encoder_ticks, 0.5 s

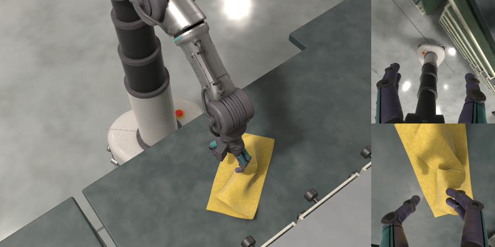R joints 110 38 -20 58 9 -48 -25, 328 -468 936, 0 0 -100, 93 -37 0, 34, tips 0 -23 96, 8 22 97, -8 22 97. L joints 122 10 71 103 119 72 -6, 276 -9 1087, 0 0 -100, 0 -100 0, 83, tips 0 50 96, 8 -49 97, -8 -49 97. Torso joints 414. Camera 372 -890 1692, -16 55 -82, 98 17 -8
3298,2475,1825,2706,2153,1499,1758,34,0,-23,96,8,22,97,-8,22,97,3434,2160,2853,3225,3401,2866,1974,83,0,50,96,8,-49,97,-8,-49,97,414

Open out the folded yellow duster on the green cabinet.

3288,2418,1755,2759,2283,1525,2139,35,0,-23,96,8,23,97,-8,22,97,3434,2160,2853,3225,3401,2866,1974,83,0,50,96,8,-49,97,-8,-49,97,414
